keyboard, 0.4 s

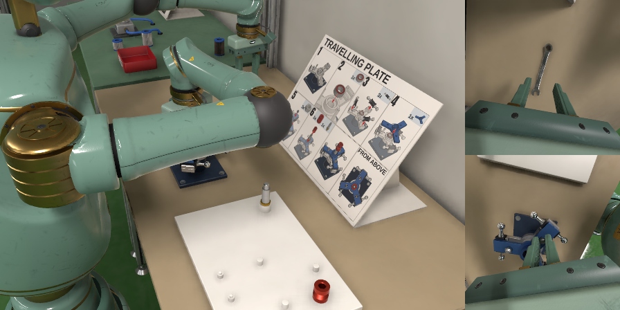R -96 556 863, 1 100 0, -70 1 -72, 12. L 44 546 1247, 0 100 -1, -86 0 -52, 44. Base. Camera 640, 0 56 83, 100 0 0

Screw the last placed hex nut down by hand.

R> d1 e35 x4
